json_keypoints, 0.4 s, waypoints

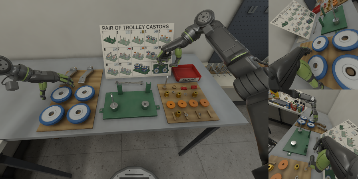R 539 -150 158, -30 10 -95, 13 99 6, 11, tips 17 29 106, 17 65 108, 6 44 74, -10 40 66, -21 39 60. L 469 373 61, 1 1 -100, -63 78 0, 96, tips 15 19 119, 21 -113 120, 4 -113 121, -13 -114 118, -28 -111 98. Base. Head 0 48. Camera 102 1 489, 67 0 -75, 0 -100 0
{"right": {"points": [574.8, -162.0, 271.5, 537.0, -165.0, 156.7, 541.1, -134.7, 158.6], "thumb": [17.4, 28.9, 106.4], "index": [17.4, 65.4, 107.8], "middle": [6.4, 43.7, 74.4], "ring": [-10.1, 39.8, 65.9], "little": [-21.1, 38.6, 59.7]}, "left": {"points": [468.3, 372.1, 181.4, 433.1, 418.1, 61.4, 505.8, 327.7, 61.5], "thumb": [15.1, 19.5, 119.0], "index": [21.0, -113.1, 120.0], "middle": [3.9, -113.4, 120.8], "ring": [-12.6, -114.4, 117.7], "little": [-28.1, -111.1, 97.6]}, "base": [0.0, 0.0, 0.000], "head": [0.001, 0.839]}

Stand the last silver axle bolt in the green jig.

{"right": {"points": [586.5, -180.5, 185.1, 548.5, -184.2, 70.3, 552.2, -153.8, 72.2], "index": [18.1, 66.0, 107.5], "middle": [6.4, 43.8, 73.8], "ring": [-10.2, 39.8, 65.8], "little": [-20.9, 39.1, 59.3]}, "left": {"points": [469.8, 373.1, 181.1, 433.3, 418.4, 61.2, 506.6, 328.5, 61.0], "thumb": [15.2, 19.5, 118.6], "index": [20.9, -113.0, 119.6], "middle": [4.0, -113.5, 120.8], "ring": [-12.7, -115.2, 116.9], "little": [-28.1, -111.2, 97.7]}, "base": [0.0, -0.1, 0.000], "head": [0.004, 0.837]}
